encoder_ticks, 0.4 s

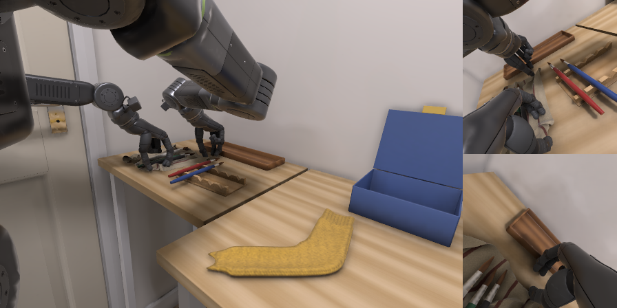R joints 60 41 -65 73 29 -90 80, 564 -403 17, -14 -10 -99, 57 -82 0, 24, tips 15 27 125, 24 66 125, 6 67 125, -10 40 66, -22 39 59. L joints 71 -12 -89 52 73 -44 12, 477 -241 18, -14 -9 -99, -57 82 0, 38, tips 15 -20 125, 24 -73 126, 7 -73 125, -10 -40 66, -22 -39 60. Torso joints 328. Base. Camera -242 -285 273, 93 -22 -30, -22 -97 3
2731,2517,1306,2873,2379,1024,2961,24,15,27,125,24,66,125,6,67,125,-10,40,66,-22,39,59,2853,1913,1035,2642,2882,1547,2185,38,15,-20,125,24,-73,126,7,-73,125,-10,-40,66,-22,-39,60,328,0,0,2048

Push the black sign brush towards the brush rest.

2740,2527,1313,2901,2386,999,2957,24,15,27,124,24,67,126,6,66,125,-10,40,66,-22,39,59,2868,1935,1039,2689,2873,1530,2216,38,15,-20,124,24,-74,125,6,-73,125,-10,-40,65,-21,-39,59,328,0,0,2048
